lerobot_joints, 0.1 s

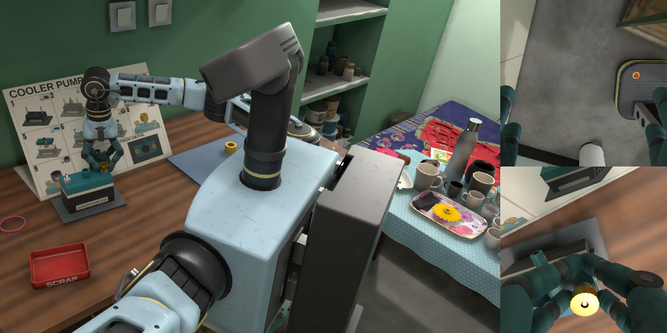R joints 87 34 -83 69 -94 95 -9, 578 -210 112, 0 0 -100, -72 -69 1, 0, tips 18 -6 130, 19 4 130, -19 18 130, -19 -17 131. L joints 30 119 -26 111 -64 88 -83, 337 472 220, 0 0 -100, 0 -100 0, 112, tips 19 66 131, 19 -66 131, -19 -66 131, -19 66 131. Torso joints 633. Base. Camera -160 576 811, 32 -78 -55, -89 -44 11
{"right_j1.pos": 87.1, "right_j2.pos": 33.6, "right_j3.pos": -82.8, "right_j4.pos": 69.3, "right_j5.pos": -94.3, "right_j6.pos": 94.6, "right_j7.pos": -8.6, "right_grip.pos": 0, "right_thumb_x.pos": 18.2, "right_thumb_y.pos": -6.5, "right_thumb_z.pos": 129.7, "right_index_x.pos": 18.6, "right_index_y.pos": 3.8, "right_index_z.pos": 130.3, "right_middle_x.pos": -18.6, "right_middle_y.pos": 18.5, "right_middle_z.pos": 130.3, "right_ring_x.pos": -18.6, "right_ring_y.pos": -16.8, "right_ring_z.pos": 130.6, "left_j1.pos": 30.3, "left_j2.pos": 119.4, "left_j3.pos": -25.9, "left_j4.pos": 111.2, "left_j5.pos": -63.7, "left_j6.pos": 87.9, "left_j7.pos": -83.4, "left_grip.pos": 100, "left_thumb_x.pos": 18.6, "left_thumb_y.pos": 66.1, "left_thumb_z.pos": 131.0, "left_index_x.pos": 18.6, "left_index_y.pos": -66.1, "left_index_z.pos": 131.0, "left_middle_x.pos": -18.6, "left_middle_y.pos": -66.1, "left_middle_z.pos": 131.0, "left_ring_x.pos": -18.6, "left_ring_y.pos": 66.1, "left_ring_z.pos": 131.0, "t1.pos": 632.7, "forward.pos": 0.0, "left.pos": 0.0, "turn_left.pos": 0.0}

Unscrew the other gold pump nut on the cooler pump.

{"right_j1.pos": 87.2, "right_j2.pos": 32.8, "right_j3.pos": -82.8, "right_j4.pos": 68.4, "right_j5.pos": -94.3, "right_j6.pos": 94.2, "right_j7.pos": -22.7, "right_grip.pos": 0, "right_thumb_x.pos": 18.2, "right_thumb_y.pos": 5.3, "right_thumb_z.pos": 124.0, "right_index_x.pos": 18.6, "right_index_y.pos": -16.3, "right_index_z.pos": 118.5, "right_middle_x.pos": -18.6, "right_middle_y.pos": -1.8, "right_middle_z.pos": 121.8, "right_ring_x.pos": -18.6, "right_ring_y.pos": 3.7, "right_ring_z.pos": 121.3, "left_j1.pos": 30.2, "left_j2.pos": 119.4, "left_j3.pos": -25.8, "left_j4.pos": 111.2, "left_j5.pos": -63.8, "left_j6.pos": 87.9, "left_j7.pos": -83.3, "left_grip.pos": 100, "left_thumb_x.pos": 18.6, "left_thumb_y.pos": 66.1, "left_thumb_z.pos": 131.0, "left_index_x.pos": 18.6, "left_index_y.pos": -66.2, "left_index_z.pos": 131.0, "left_middle_x.pos": -18.6, "left_middle_y.pos": -66.2, "left_middle_z.pos": 131.0, "left_ring_x.pos": -18.6, "left_ring_y.pos": 66.2, "left_ring_z.pos": 131.0, "t1.pos": 632.8, "forward.pos": 0.1, "left.pos": 0.0, "turn_left.pos": 0.0}
